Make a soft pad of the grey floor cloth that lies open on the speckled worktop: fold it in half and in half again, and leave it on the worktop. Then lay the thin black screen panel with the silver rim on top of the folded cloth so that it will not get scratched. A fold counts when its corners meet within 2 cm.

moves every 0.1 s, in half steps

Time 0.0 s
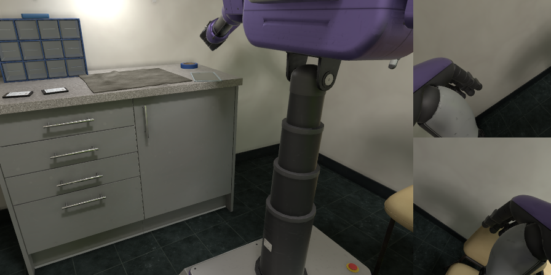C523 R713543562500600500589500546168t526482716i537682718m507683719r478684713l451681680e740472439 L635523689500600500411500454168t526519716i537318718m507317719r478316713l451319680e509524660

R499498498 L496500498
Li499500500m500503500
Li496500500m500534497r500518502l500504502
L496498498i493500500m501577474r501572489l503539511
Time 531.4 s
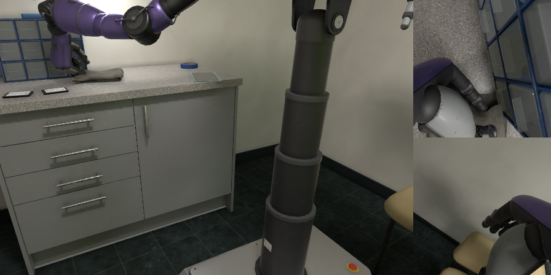C523 R714505560500600500589500546168t526481716i537682718m507683719r478684713l451681680e724488445 L338561645537554575552421532017t526449718i527388720m511424630r483430615l462431604e437509550

Lt500495499i500505498m500500497r500499498l501500498
L496500498t500499500i500503499m499500500r499500500l501500500
Lt500497499i500506499m500500498r500500498l501500498
Lt501494499i501507499m500501494r500500495l501499496
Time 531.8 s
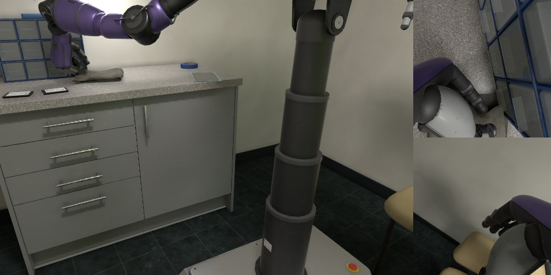C523 R715505560500600500589500546168t526481716i537682718m507683719r478684713l451681680e724488445 L338561645536555575553421532013t527446717i527392719m511424629r482430614l463431603e437509549

Lt501492498i501509498m500501494
Lt499503501i499494501m500500503r500500503l500501503
L494498499m500500504r500500504l500501503
Lm500500504r500500504l500500503
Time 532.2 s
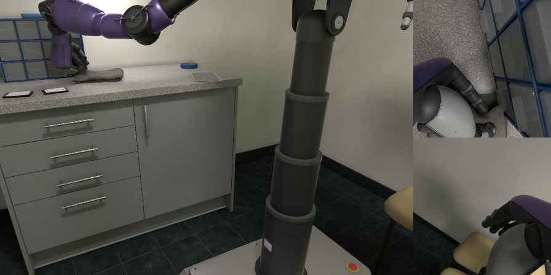C523 R715505560500600500589500546168t526481716i537682718m507683719r478684713l451681680e724488445 L338561645536555575553421532011t527445717i527392719m511424628r483430614l463432603e437509549

Lm500500502l500500501
hold
hold
L497502500498500504500t500499500
L500504500498498507500t500496499i500503499m499500499r500500499l501500499
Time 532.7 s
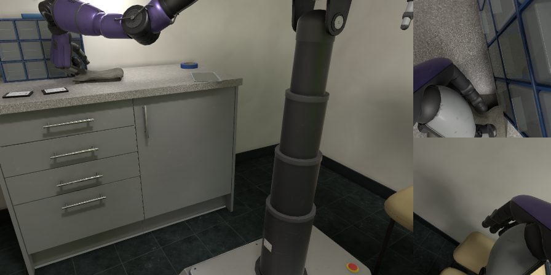C523 R715505560500600500589500546168t526481716i537682718m507683719r478684713l451681680e724488445 L338561645536555575553422532015t526448718i527389719m511424630r483430615l462432604e437509549

L500504500496498508500t500496500i500502500m499500500r500500501l501500501
L497504500496500508500t500496500i500503500
L494502499496502505500i500502501l500500501
L496504498496502505500t500497500i500504500
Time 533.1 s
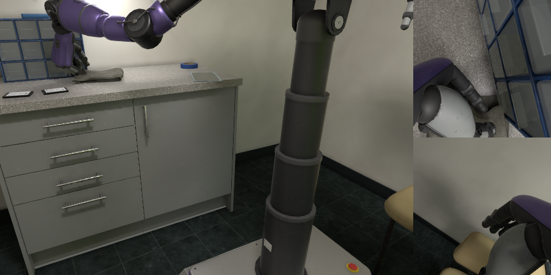C523 R715505560500600500589500546168t526481716i537682718m507683719r478684713l451681680e724488445 L338562645532561573558427536009t526443717i527392719m511424630r483430616l463432605e439512547

L494504499496500505500t500497500i500504500
L496504498498500504500t500496500i500505500
L496502498t500497500i500504500
L495504496t499496500i500505500
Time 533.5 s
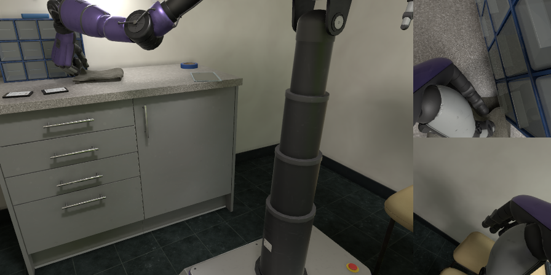C523 R715505560500600500589500546168t526481716i537682718m507683719r478684713l451681680e724488445 L338563645530563571561430537003t527439717i528397720m511424630r483430616l463432605e440513546

L493504498t500497500i501505500
L494504499t500496500i501505500
L494502499t500496500i500505500
Lt500496500i500505500
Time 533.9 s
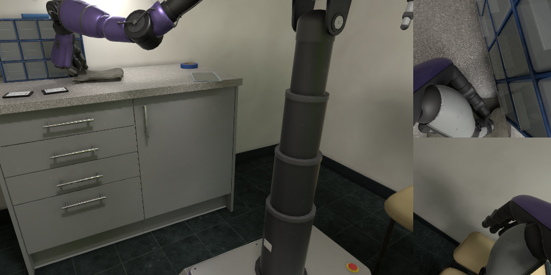C523 R714505560500600500589500546168t526481716i537682718m507683719r478684713l451681680e724488445 L337564644530563572560429537000t526435717i529403720m510424630r483430616l463432605e440513546

Lt500496500i500505500
L496502498t500495500i501506500
Lt500494500i501507499
Lt500497499i501504499
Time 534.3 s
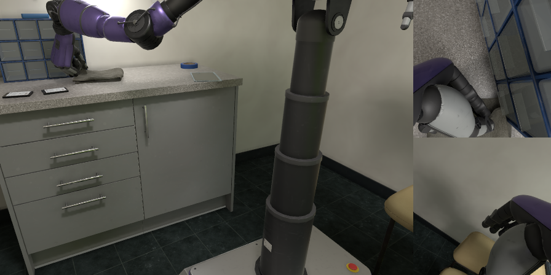C523 R715505560500600500589500546168t526481716i537682718m507683719r478684713l451681680e724488445 L337564644530563572560429537000t526434719i528406721m510424630r483430616l463432605e440513546

Lt500491497i501509497m500500499r500500498l501500499
Lt501487496i502514496m501500494r500500495l501499495
Lt501484495i503516495r500500495
Lm500500494r500500495l501499496
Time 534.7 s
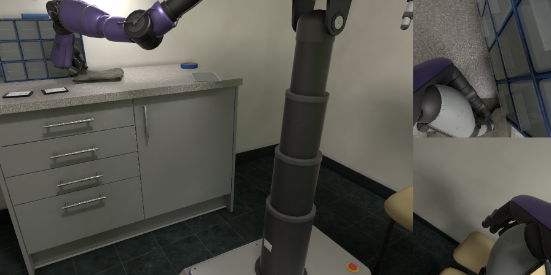C523 R715505560500600500589500546168t526481716i537682718m507683719r478684713l451681680e724488445 L337564644530563572560429537000t526434719i529407721m511424625r483430612l463431600e440513546

Lm500500494r500500495l501499496
Li502515495m500500495r499499495l501499496
Lm500500495r499499495l501499496
L494500499m500500495r499499495l500499496
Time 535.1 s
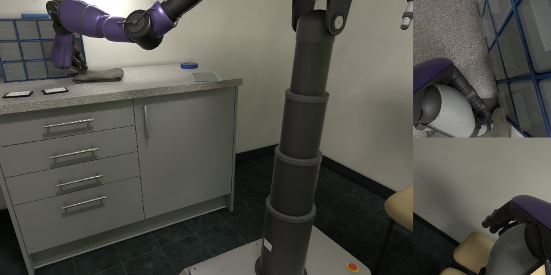C523 R715505560500600500589500546168t526481716i537682718m507683719r478684713l451681680e724488445 L337564644530563572560429537000t526433718i529408720m511424618r483430606l463429596e440513546

L489500496m500500495r500499495l500499496
L484500492m500499495r500499495l500499496
L481502492m500499496r500498497l500499497
L481502492m500498497r499498498l500499497
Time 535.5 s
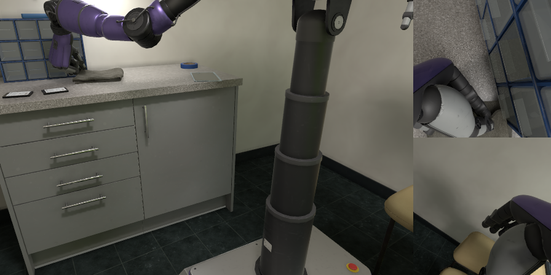C523 R715505560500600500589500546168t526481716i537682718m507683719r478684713l451681680e724488445 L335564643530563572560429536000t526433718i529408720m511423612r483429600l462428591e438511547

L481502492m500498498r499497498l500499498
L484502492
Lr500497499
hold
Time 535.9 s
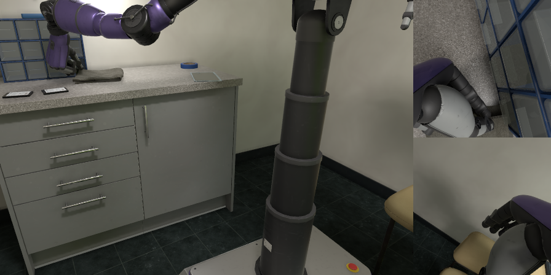C523 R715505560500600500589500546168t526481716i537682718m507683719r478684713l451681680e724488445 L332564642531563572560429536000t526433718i529408720m511421610r482426598l461427589e437509547

hold
hold
L492502496
L489502496
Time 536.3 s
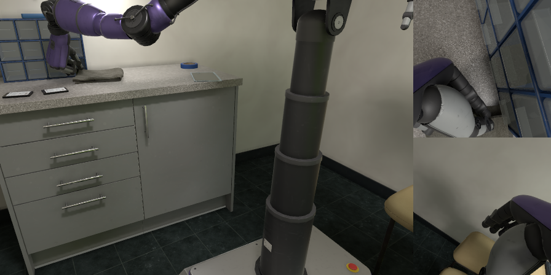C523 R715505560500600500589500546168t526481716i537682718m507683719r478684713l451681680e724488445 L332564642530563572560429537000t525433718i529408720m511421610r483424598l461427589e437509547

L489502496
L490500497
L493500498
hold
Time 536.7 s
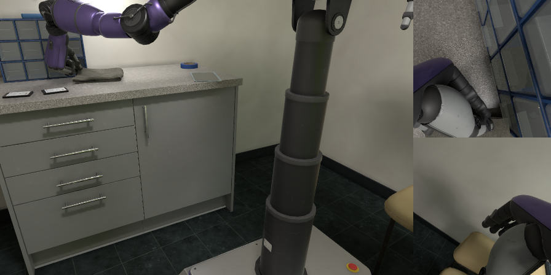C523 R715505560500600500589500546168t526481716i537682718m507683719r478684713l451681680e724488445 L331564641530563572560429537000t525432718i529408720m511421610r483424598l461427589e436508547

hold
hold
hold
hold
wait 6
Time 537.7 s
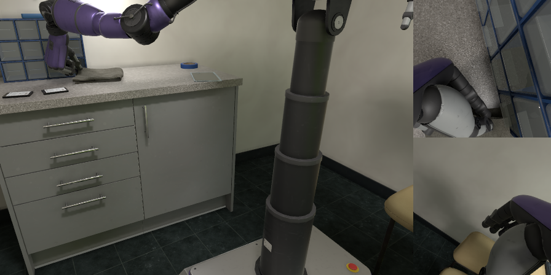C523 R715505560500600500589500546168t526481716i537682718m507683719r478684713l451681680e724488445 L331564641530563572560429537000t524432718i529408720m511421610r483424598l461427589e437508547

L500494503498500501500t503487496i502513496m500501501r499500500l501500501
L504490505497500502500t503491498i501507498m500501503r500504504l502503504
L505490506496500505500t502504499i498489501m500501510r500505514l501502508
L502496503496500508500t502499499i499496499m500502511r500503510l501503513
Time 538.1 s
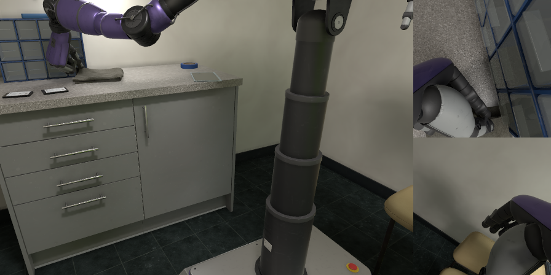C523 R715505560500600500589500546168t526481716i537682718m507683719r478684713l451681680e724488445 L332563642528565570562432539000t524434718i529407721m511422614r483428604l462429593e437509546

L501498502496500508500t502507499i498483500m500500511r500501506l501502511
L501500502495500509500t501500500i499494498m500499507r500500504
L501498502495502509500t500508500i499491499m500500504
L501496502495502509500t500504500i500498499m500500503r500500504
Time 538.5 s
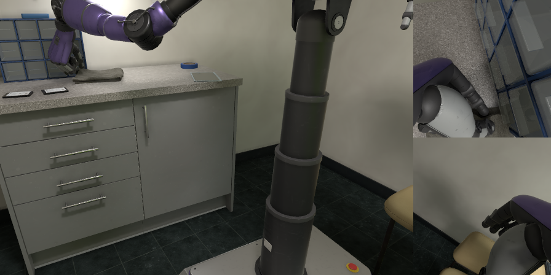C523 R714505560500600500589500546168t526481716i537682718m507683719r478684713l451681680e724488445 L332563642522571567568440542002t526437717i527397719m511422626r483429613l463431604e440513544

L498496501495500509500t500512500i499490500m500501503r500500503
L497498500495500509500t500504500i499496500
L498500501495502506500t500509500i499491500m500501502
L497498500496502505500
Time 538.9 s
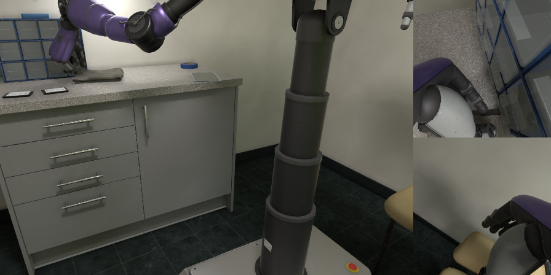C523 R715505560500600500589500546168t526481716i537682718m507683719r478684713l451681680e724488445 L332562642516576563572448545017t526449717i527388719m511423630r483430615l463431604e441514542

L496496498498500504500
L495496496498500504500
hold
L496500498
